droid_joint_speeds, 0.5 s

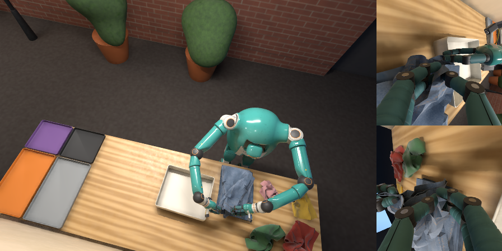R joints 65 48 -45 60 -69 72 -81, 600 -172 944, 11 71 -70, 11 -70 -70, 0, tips 0 -6 146, 12 3 146, -12 4 148. L joints 91 36 -80 73 -66 38 -55, 585 -83 993, 21 -71 -67, -22 -71 67, 0, tips 0 8 146, 12 -5 146, -12 -8 147. Torso joints 486. Base. Camera 833 -421 2483, -48 -6 -87, -22 97 5

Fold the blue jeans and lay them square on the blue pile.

[0.06, -0.10, -0.04, -0.11, 0.00, 0.04, 0.04, 1.00, 0.000, 0.000, 0.000, 0.000, 0.000, 0.000, 0.000, 0.000, 0.000, -0.16, 0.06, 0.14, -0.18, 0.20, 0.27, -0.29, 1.00, 0.000, 0.000, 0.000, 0.000, 0.000, 0.000, 0.000, 0.000, 0.000, 0.000, 0.000, 0.000, 0.000]
